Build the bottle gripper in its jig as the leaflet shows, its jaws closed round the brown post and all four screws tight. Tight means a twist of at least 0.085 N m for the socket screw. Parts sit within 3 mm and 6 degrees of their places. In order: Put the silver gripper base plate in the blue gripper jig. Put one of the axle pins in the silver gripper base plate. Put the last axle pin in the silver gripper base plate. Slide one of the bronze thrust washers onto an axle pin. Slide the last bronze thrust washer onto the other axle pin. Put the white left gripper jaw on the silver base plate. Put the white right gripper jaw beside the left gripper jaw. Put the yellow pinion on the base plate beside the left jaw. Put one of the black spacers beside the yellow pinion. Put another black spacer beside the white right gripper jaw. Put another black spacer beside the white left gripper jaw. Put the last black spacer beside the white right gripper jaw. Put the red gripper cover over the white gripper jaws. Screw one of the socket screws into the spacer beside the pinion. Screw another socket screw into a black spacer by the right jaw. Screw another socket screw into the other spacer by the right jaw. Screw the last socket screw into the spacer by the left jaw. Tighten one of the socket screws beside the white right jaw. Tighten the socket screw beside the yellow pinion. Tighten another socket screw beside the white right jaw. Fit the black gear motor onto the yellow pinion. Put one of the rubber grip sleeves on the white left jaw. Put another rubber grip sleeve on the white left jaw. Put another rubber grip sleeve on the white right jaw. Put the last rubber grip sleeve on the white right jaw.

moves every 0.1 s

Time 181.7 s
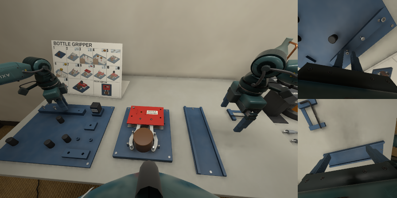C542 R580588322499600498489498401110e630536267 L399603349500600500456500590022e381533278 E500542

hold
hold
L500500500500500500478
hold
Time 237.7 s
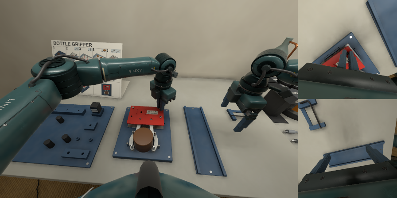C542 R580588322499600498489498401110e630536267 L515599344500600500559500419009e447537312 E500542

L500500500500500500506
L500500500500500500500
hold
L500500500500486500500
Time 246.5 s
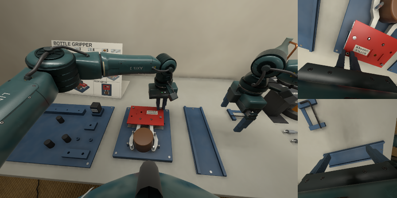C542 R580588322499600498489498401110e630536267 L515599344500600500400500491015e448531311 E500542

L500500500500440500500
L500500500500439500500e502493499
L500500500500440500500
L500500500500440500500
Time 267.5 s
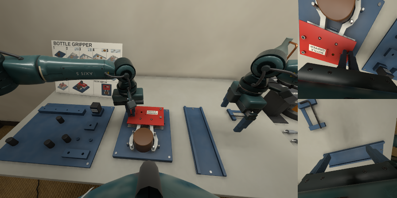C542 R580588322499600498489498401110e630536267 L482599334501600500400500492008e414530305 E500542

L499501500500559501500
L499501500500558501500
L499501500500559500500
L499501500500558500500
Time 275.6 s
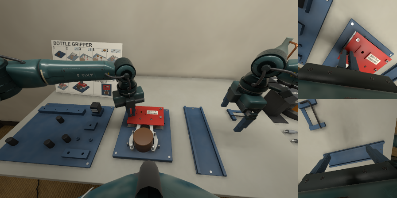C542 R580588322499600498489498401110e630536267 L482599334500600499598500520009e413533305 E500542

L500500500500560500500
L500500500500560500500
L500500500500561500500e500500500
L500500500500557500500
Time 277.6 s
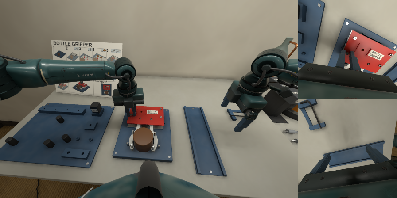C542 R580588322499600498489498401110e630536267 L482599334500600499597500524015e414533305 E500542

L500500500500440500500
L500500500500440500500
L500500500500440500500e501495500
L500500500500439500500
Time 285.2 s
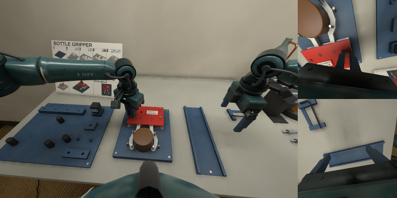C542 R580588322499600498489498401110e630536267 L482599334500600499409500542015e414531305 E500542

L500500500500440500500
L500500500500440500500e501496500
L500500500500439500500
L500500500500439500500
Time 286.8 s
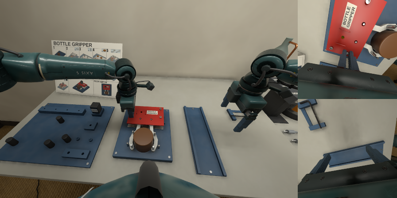C542 R580588322499600498489498401110e630536267 L482599334500600500495500400009e415528305 E500542

L500500500500558500500
L500500500500560500500
L500500500500560500500e500500500
L500500500500561500500
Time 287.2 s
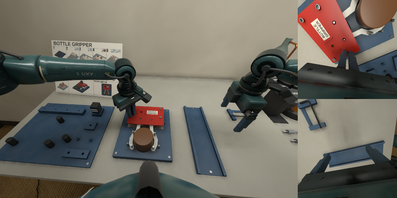C542 R580588322499600498489498401110e630536267 L482599334500600499421500439009e414530305 E500542

L500500500500561500500
L500500500500561500500
L500500500500561500500
L500500501500560500500
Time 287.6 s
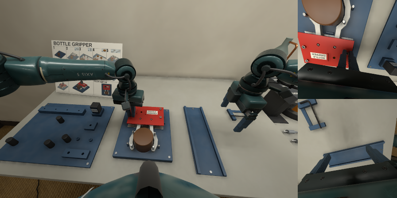C542 R580588322499600498489498401110e630536267 L482599334500600499403500525009e414531305 E500542

L500500501500560500500
L500500500501560500500e500500500
L500500500501560500500
L500500500500561500500
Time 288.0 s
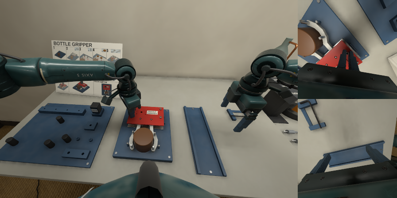C542 R580588322499600498489498401110e630536267 L482599334500600500458500591009e414532305 E500542

L500500500500561500500
L500500500500561500500
L500500500500560500500
L500500500500561500500
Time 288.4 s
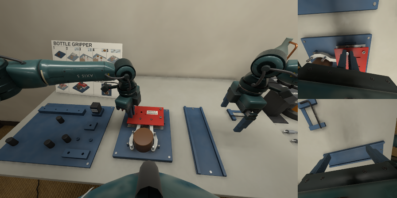C542 R580588322499600498489498401110e630536267 L482599334500600500535500594009e413534305 E500542

L500500500500561500500e500500500
L500500500500561500500
L500500500500560500500
L500500500500560500500
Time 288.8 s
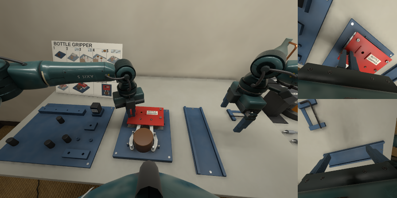C542 R580589322499600498489498401110e630536267 L482600334500600499595500531009e413535305 E500542

L500500500500561500500
L500500500500561500500
L500500500500561500500e501497500
L500500500500556500500
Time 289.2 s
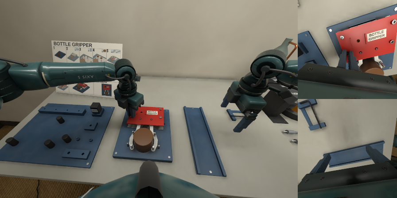C542 R580588322499600498489498401110e630536267 L482599334500600499577499436009e414534305 E500542

L500500500500536500500
hold
hold
hold
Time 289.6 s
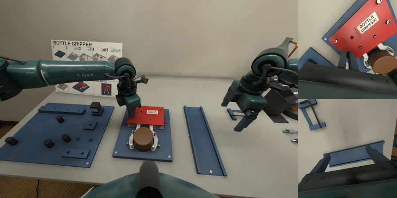C542 R580587322499600498489498401110e630536267 L482599334500600499553499415009e414534305 E500542

L500500500501500500510
L500500500501500500506
L500500500500500500500
hold
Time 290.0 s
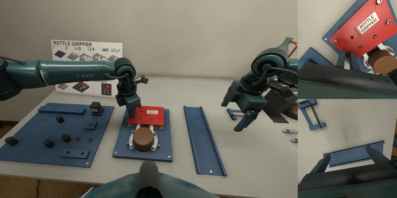C542 R580587322499600498489498401110e630536267 L482599334500600500553500415015e413534305 E500542

L500500500500487500500
L500500500500463500500
L500500500500446500500
L500500500500440500500
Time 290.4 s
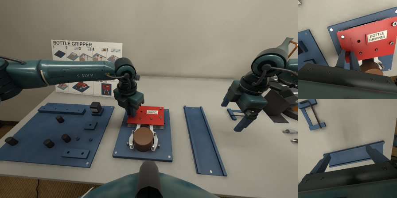C542 R580587322499600498489498401110e630536267 L482599334500600500591500458015e413534305 E500542

L500500500500440500500
L500500500500440499500e500498500
L500500500500439499500
L500500500500439500500
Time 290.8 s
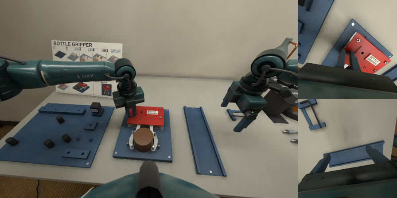C542 R580588322499600498489498401110e630536267 L482599334500600500589500545015e413534305 E500542

L500500500500439500500e501496500
L500500500500440500500
L500500500500439499500
L500500500500440499500
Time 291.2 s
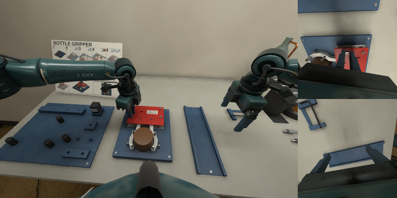C542 R580588322499600498489498401110e630536267 L482599334500600500521500598015e414532305 E500542

L500500500500439500500
L500500500500439500500e501495500
L500500500500440500500
L500500499500440500500
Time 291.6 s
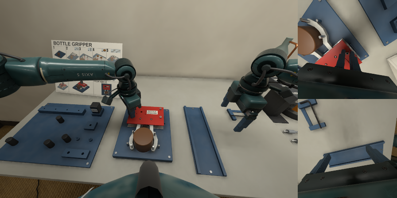C542 R580588322499600498489498401110e630536267 L482599334500600499437500578015e414531305 E500542

L500500500500439500500
L500500500500439500500
L500500500500439500500e501495500
L500500500500440500500
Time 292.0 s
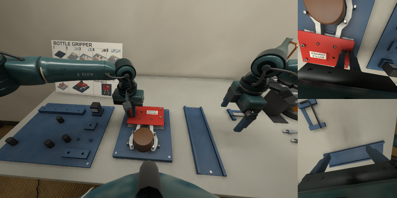C542 R580588322499600498489498401110e630536267 L482599334500600499401500510015e414531305 E500542

L500499500500439500500
L500500500500439500500
L500500500500439500500
L500500500500439500500e502494500
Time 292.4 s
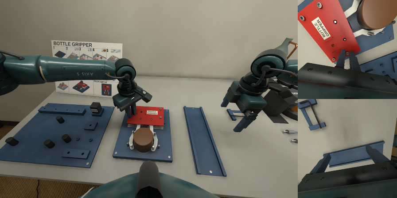C542 R580588322499600498489498401110e630536267 L482599334500600499439500421015e414530305 E500542

L500500500500440500500
L500500500500439500500
L500500500500453500486
L500500500500477500500
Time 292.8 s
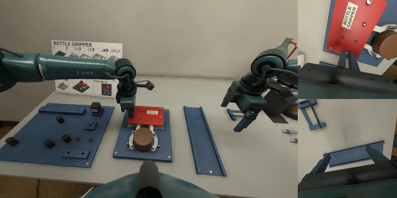C542 R580588322499600498489498401110e630536267 L482599334500600500509500400009e415528305 E500542

L500500500500494500500
hold
L500500500500513500500
L500500500500537500500
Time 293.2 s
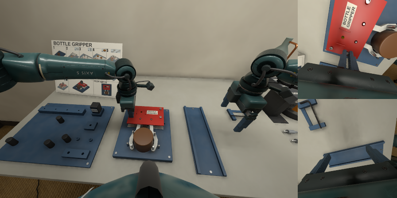C542 R580588322499600498489498401110e630536267 L482599334500600500504500400008e415528305 E500542

L500500500500555500500
L500500500500560500500
L500500500500560500500
L500500500500561500500e500500500
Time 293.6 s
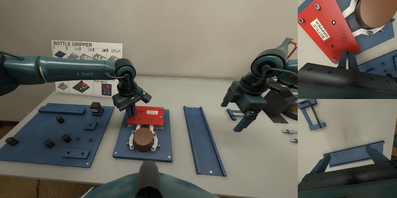C542 R580588322499600498489498401110e630536267 L482599334500600499420500440008e414530305 E500542

L500500500500560500500
L500500500500560500500
L500500500500560500500
L500500500500560500500
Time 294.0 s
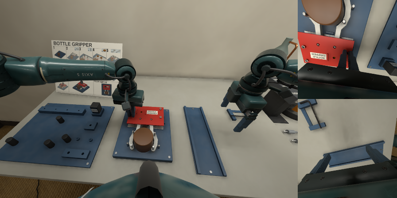C542 R580588322499600498489498401110e630536267 L482599334500600499403500525008e414531305 E500542

L500500500500560500500
L500500500500560500500
L500500500500561500500e500500500
L500500500500561500500
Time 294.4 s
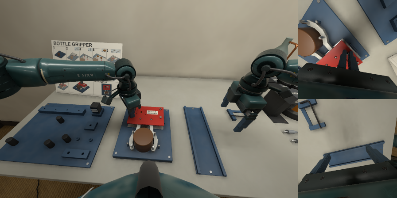C542 R580588322499600498489498401110e630536267 L482599334500600499458501591008e414532305 E500542

L500500500500561500500
L500500500500561500500
L500500500500560500500
L500500500500561500500
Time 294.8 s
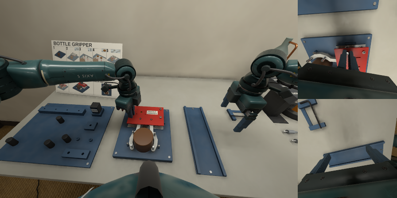C542 R580588322499600498489498401110e630536267 L482599334500600499545501589008e414533305 E500542

L500500500500561500500e500500500
L500500500500560500500
L500500500500560500500
L500500500500560500500
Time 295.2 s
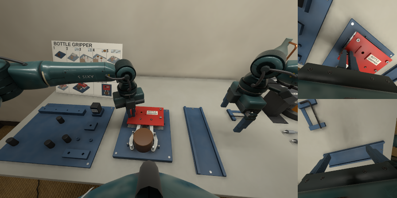C542 R580589322499600498489498401110e630536267 L482600334500600499595500531008e414534305 E500542

L500500500500561500500
L500500500500560500500
L500500500500561500500
L500500500500561500500e501497500
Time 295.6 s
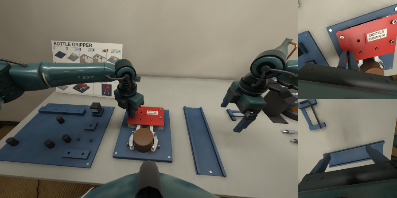C542 R580588322499600498489498401110e630536267 L482600334500600499577499436008e413536305 E500542

L500500500500547500500
L500500500500523500500
hold
hold
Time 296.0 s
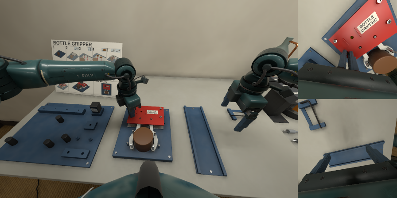C542 R580587322499600498489498401110e630536267 L482599334500600499553499415008e413534305 E500542

L500500500500500500510
L500500500500500500507
hold
hold
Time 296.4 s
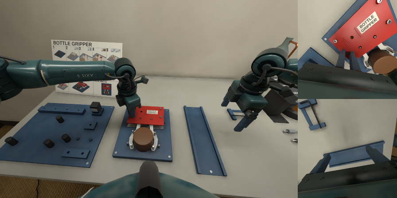C542 R580587322499600498489498401110e630536267 L482599334500600499553499415015e413534305 E500542

L500500500500496500500
L500500500500475500500
L500500500500452500500
L500500500500442500500
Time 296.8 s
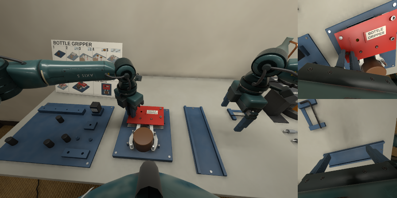C542 R580587322499600498489498401110e630536267 L482599334500600499586500449015e413534305 E500542

L500500500500440500500
L500500500500440500500
L500500500500439500500e500497500
L500500500500440500500
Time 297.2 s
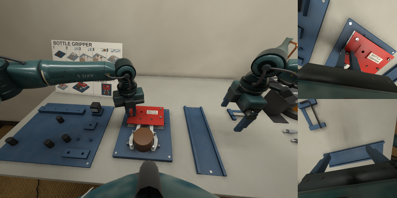C542 R580588322499600498489498401110e630536267 L482599334500600499597500524015e414534305 E500542

L500500500500440500500
L500501500500439500500
L500500500500439500500e501495500
L500500500500440500500
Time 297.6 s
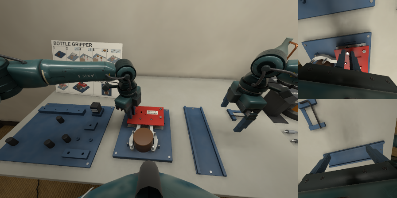C542 R580588322499600498489498401110e630536267 L482600334500600499532501595015e414533305 E500542

L500499500501439499500
L500500500500439499500
L500500500500439500500
L500500500500440500500
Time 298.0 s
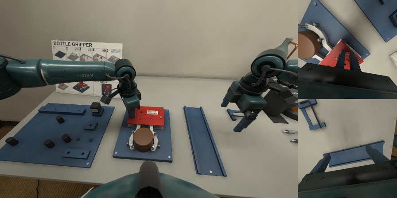C542 R580588322499600498489498401110e630536267 L482600334500600499445500584015e414533305 E500542

L500500500500440500500e501495500
L500500500500439500500
L500500500500439500500
L500500500500440500500
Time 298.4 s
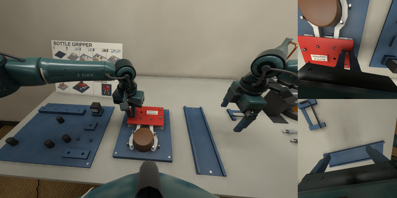C542 R580588322499600498489498401110e630536267 L482600334500600500402500520015e414531305 E500542

L500500500500440500500
L500500500500440500500e501496500
L500500500500440500500
L500500500500439500500
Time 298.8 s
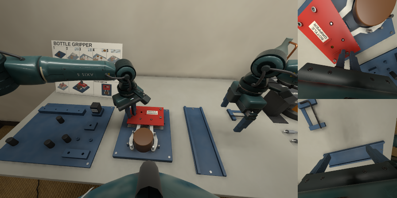C542 R580588322499600498489498401110e630536267 L482600334500600500430500428015e414530305 E500542

L500500500500440500500e502494500
L500500500500439500500
L500500500500443500485
L500500500500465500500
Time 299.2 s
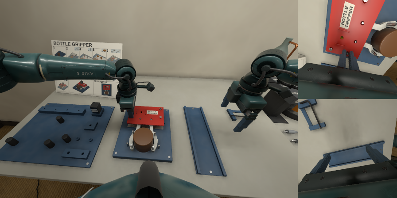C542 R580588322499600498489498401110e630536267 L482600334500600500499500400010e415528305 E500542

L500500500500487500500
hold
L500500500500504500500
L500500500500525500500
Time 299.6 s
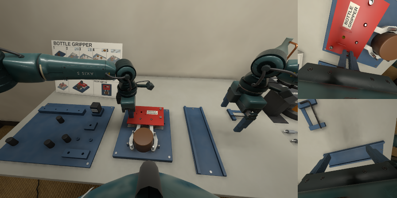C542 R580588322499600498489498401110e630536267 L482600334500600500504500400009e415528305 E500542

L500500500500547500500
L500500500500558500500
L500500500500560500500
L500500500500561500500
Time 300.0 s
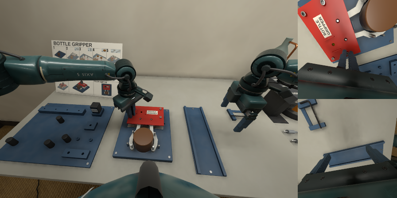C542 R580588322499600498489498401110e630536267 L482600334500600500428500431009e414530305 E500542

L500500500500561500500e500500500
L500499500500560500500
L500499500500561500500
L500499500500560500500
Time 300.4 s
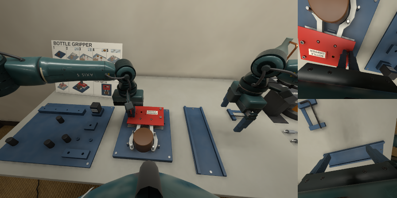C542 R580588322499600498489498401110e630536267 L482600334500600499401500513009e414531305 E500542

L500499500500560500500
L500499500500561500500
L500499500500561500500
L500499500500561500500
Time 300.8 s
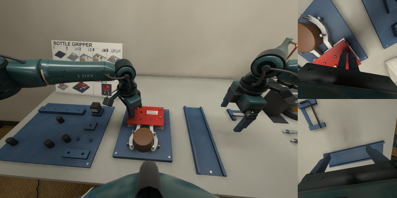C542 R580588322499600498489498401110e630536267 L482600334500600499449501586009e414533305 E500542

L500499500500560500500e500499500
L500499500500561500500
L500499500500561500500
L500500500500560500500
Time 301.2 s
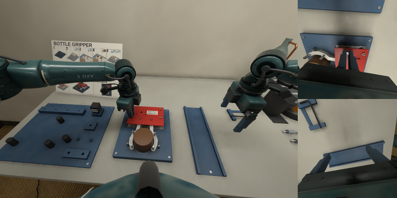C542 R580588322499600498489498401110e630536267 L482600334500600499534501594008e414533305 E500542

L500500500500561500500
L500500500500561500500
L500500500500561500500e500500500
L500500500500561500500
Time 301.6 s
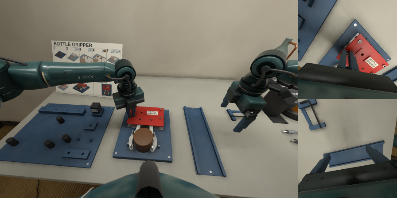C542 R580589322499600498489498401110e630536267 L482600334500600499595500531009e413535305 E500542

L500500499500557500500
L500500499500535500500
L500500500500514500500
hold
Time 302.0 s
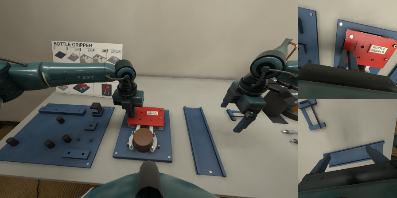C542 R580589322499600498489498401110e630536267 L482600334500600499599500489008e413535305 E500542

hold
L500500500500500500510
L500500500500500500508
hold
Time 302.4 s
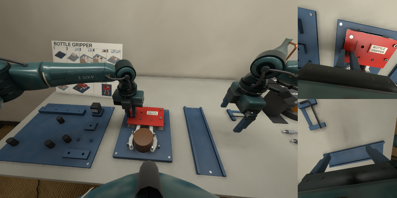C542 R580589322499600498489498401110e630536267 L482600334500600499599500489016e414535305 E500542

hold
L500499500
L500496500500499500500
L501492500500496500500
L502488501500486500500
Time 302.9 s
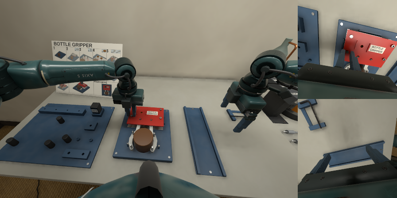C542 R580589322499600498489498401110e630536267 L482598334500600499600500494016e414534305 E500542

L504486502500473500504
L508490502500458500500e507492502
L510494503500448499500e510492503
L509498503500453499500
